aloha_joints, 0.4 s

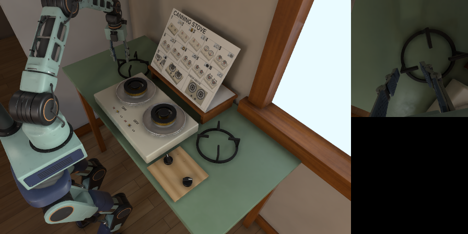R joints -41 52 -7 70 6 59 -11, 522 375 74, 0 0 -100, 70 -71 0, 59. Torso joints 354. Base. Camera 28 -707 895, 42 51 -75, 78 -62 1
[-0.721, 0.900, -0.119, 1.222, 0.104, 1.026, -0.188, 0.42, 0.354, 0.000, 0.000, 0.000]

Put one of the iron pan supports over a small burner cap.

[-0.712, 0.903, -0.112, 1.233, 0.111, 1.008, -0.196, 0.06, 0.354, 0.000, 0.000, 0.000]
